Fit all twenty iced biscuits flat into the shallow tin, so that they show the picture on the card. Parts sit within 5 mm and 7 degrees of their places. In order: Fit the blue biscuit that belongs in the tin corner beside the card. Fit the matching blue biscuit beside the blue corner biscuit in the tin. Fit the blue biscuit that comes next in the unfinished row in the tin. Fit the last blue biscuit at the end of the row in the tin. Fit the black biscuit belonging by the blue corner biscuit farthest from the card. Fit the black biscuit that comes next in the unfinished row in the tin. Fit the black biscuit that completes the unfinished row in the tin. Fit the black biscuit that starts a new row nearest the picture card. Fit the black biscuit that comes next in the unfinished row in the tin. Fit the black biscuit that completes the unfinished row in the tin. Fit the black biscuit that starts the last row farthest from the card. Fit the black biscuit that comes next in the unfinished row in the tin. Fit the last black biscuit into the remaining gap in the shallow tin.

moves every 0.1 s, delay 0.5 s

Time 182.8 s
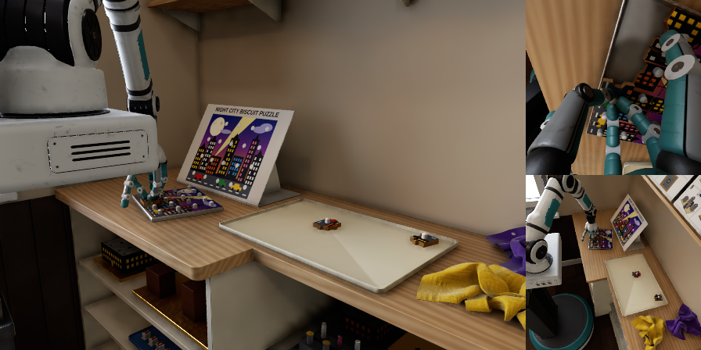C513 R420582537500600500599500487007t500489645i589471645m507509646r493509645l410471645e424439473

hold
R499500499500499500500
R500503499
R500504498
R501504498
R500504498
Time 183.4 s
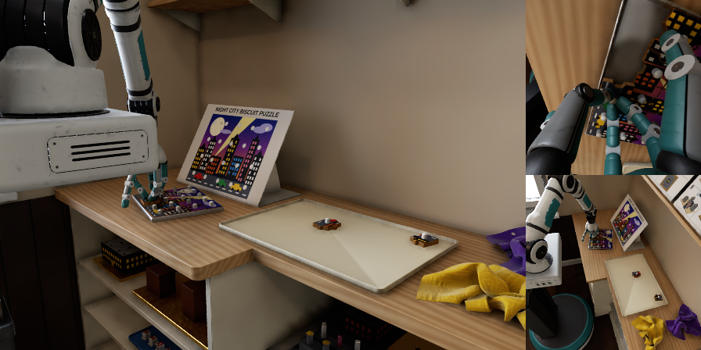C513 R420582537500600500599500487007t500489645i589471645m507509646r493509645l410471645e424439474

R500502498
R500500498
Rm494493495r506494496
hold
